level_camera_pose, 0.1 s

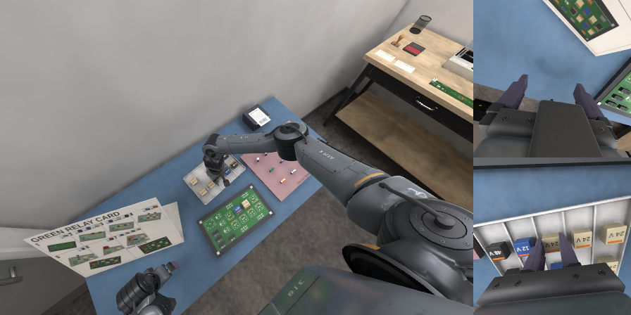R -90 850 296, 0 100 0, -72 0 -70, 30. L -268 778 -124, 0 100 0, 68 0 74, 94. Base. Camera 1738, 0 90 43, 100 0 0
R477713324500600500428500430030 L433694219500600500568500574094 B500500500

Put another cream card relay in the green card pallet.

R477711324500600500428500430021
